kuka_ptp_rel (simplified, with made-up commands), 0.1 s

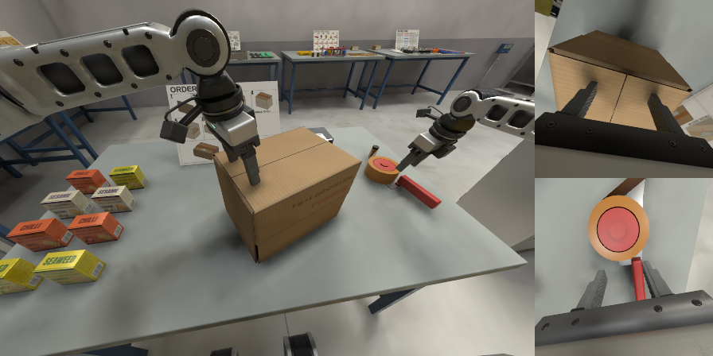R joints 95 68 -102 63 100 -72 158, 509 -520 101, 21 7 -97, 27 -96 -1, 56. L joints 101 20 -83 99 99 -89 17, 416 -1 222, 8 -15 -99, 89 46 0, 81. Torso joints 330. Base. Head -8 42. Camera 122 -11 450, 74 -10 -67, -14 -99 0

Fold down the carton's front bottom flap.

R: PTP_REL {A1 -0.20, A2 -0.07, A3 -0.01, A4 -0.50, A5 -0.03, A6 -0.02, A7 0.21}
L: GRIP(80.3)
